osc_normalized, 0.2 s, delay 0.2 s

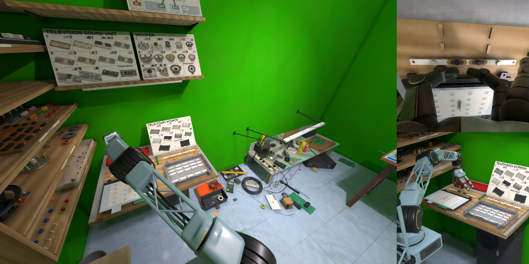R 893 369 65, 0 -10 -100, 0 -100 10, 15, tips 0 -20 158, 30 122 159, 0 18 160, -30 122 160. Base. Camera 22 168 838, 77 -34 -54, -40 -91 0

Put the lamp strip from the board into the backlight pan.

[0.017, -0.287, 0.027, 0.000, 0.000, 0.000, 0.82, 0.000, 0.000, 0.000, 0.000, 0.000, 0.000, 0.000, 0.000, 0.000, 0.000, 0.000, 0.000, 0.000, 0.000, 0.000]
